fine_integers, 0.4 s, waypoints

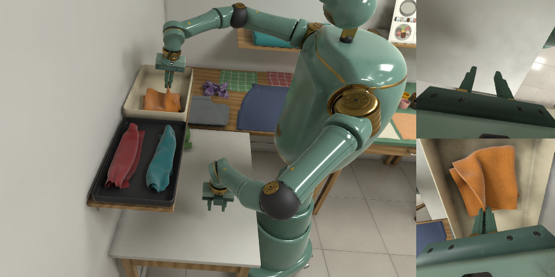R 592 -141 396, 13 5 -99, 98 12 14, 3. L 368 235 113, 0 0 -100, -100 0 0, 41. Base. Camera 423 851 1028, -1 -74 -68, -100 -4 5
59237,-14075,39628,20325,23042,1944,315,36795,23509,11330,22231,-22127,18,4051,0,0,0

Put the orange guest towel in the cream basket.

57341,-14359,38468,20674,22832,1681,346,36810,23520,11306,22232,-22128,19,4051,19,-1,0
